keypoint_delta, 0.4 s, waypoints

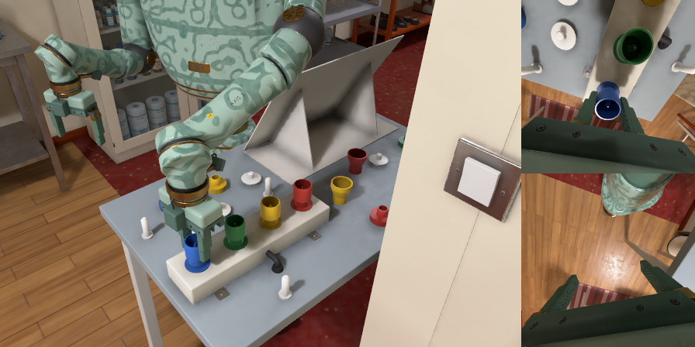R -453 591 960, 0 100 0, 94 0 -35, 110. L -119 589 572, 0 100 0, 74 0 -67, 38. Base. Camera 675, 0 60 80, 100 1 0

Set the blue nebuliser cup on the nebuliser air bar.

R500500499 L501502500476501494524501504
